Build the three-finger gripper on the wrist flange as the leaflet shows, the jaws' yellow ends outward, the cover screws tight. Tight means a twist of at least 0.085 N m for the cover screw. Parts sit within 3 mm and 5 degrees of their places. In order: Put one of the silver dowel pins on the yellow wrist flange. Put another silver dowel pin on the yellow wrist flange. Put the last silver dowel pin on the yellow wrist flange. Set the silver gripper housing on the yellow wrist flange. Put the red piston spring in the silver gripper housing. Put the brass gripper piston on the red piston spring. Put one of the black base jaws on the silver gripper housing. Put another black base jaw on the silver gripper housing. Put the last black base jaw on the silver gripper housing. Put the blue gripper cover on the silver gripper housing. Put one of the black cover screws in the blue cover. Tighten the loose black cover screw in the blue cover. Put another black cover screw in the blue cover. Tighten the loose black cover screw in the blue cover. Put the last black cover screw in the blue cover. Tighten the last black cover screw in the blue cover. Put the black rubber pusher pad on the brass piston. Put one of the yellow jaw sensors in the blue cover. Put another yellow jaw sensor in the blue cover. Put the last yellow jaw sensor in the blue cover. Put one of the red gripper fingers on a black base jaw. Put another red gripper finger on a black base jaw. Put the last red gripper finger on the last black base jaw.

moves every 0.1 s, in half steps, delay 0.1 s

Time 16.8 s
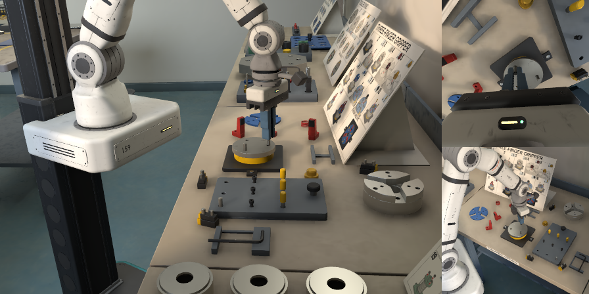C523 R523600509501600499440500420007e466469528

R500518500
R498510500
hold
R500502500
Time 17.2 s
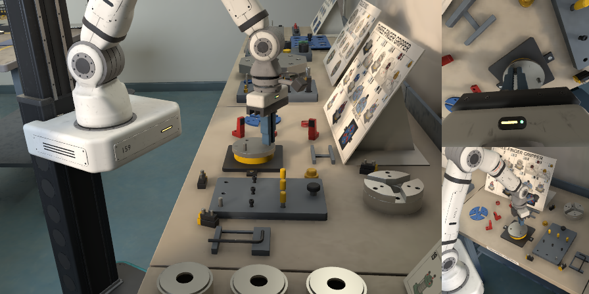C523 R523603509501600499440500420007e468470527

hold
R500500500500500500510
R500500500500500500508
hold
R500500500
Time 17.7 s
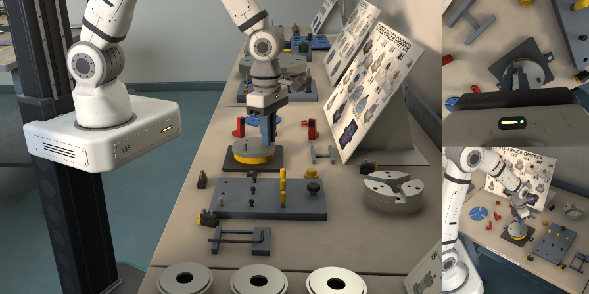C523 R523603509501600499440500420011e468470527

hold
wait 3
R500492500
R500484500
R500474500
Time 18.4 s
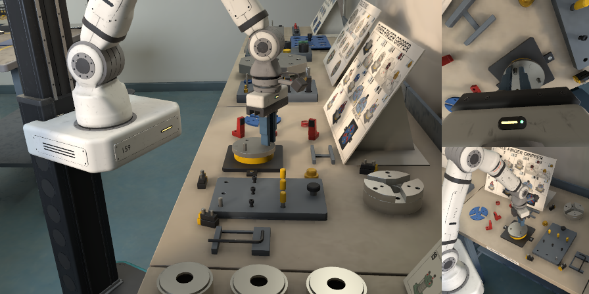C523 R523603509501600499440500420015e468470527

R498468498500500500505
R492462484
R483462467
R470472439
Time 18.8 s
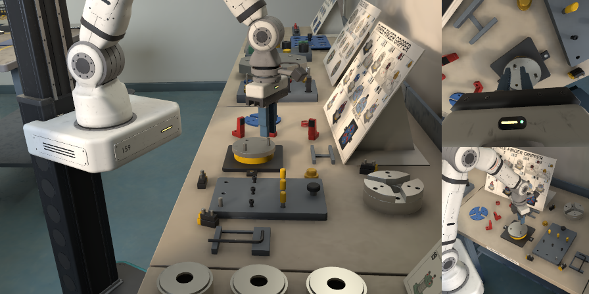C523 R523597508501600499440500420020e463467528

R457486415
R451496403
R451498401
R451500401
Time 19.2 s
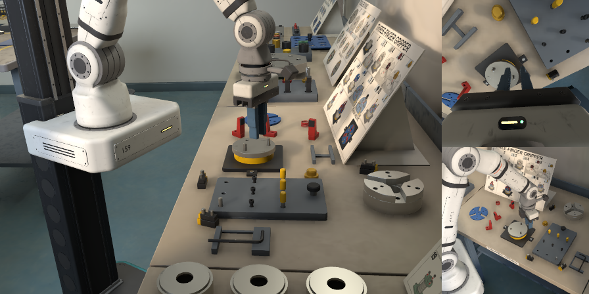C523 R515592491501600500440500420020e457466522

R451500399500500502500
R451502399
R453506399
R453514403
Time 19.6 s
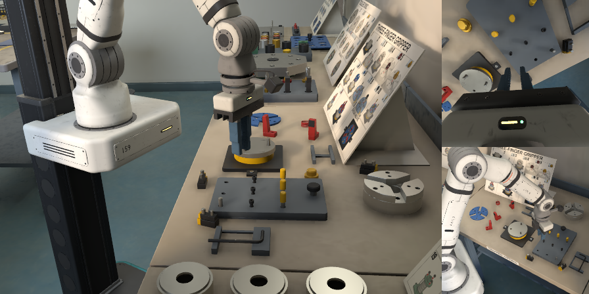C523 R504592471501600500440501420020e454467513

R455524409
R466536429
R479544453
R489538476
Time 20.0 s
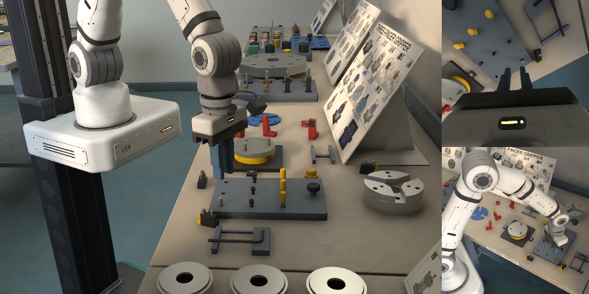C523 R495597452501600500440501420020e453471502

R496526490
R498512498
R500504500
hold
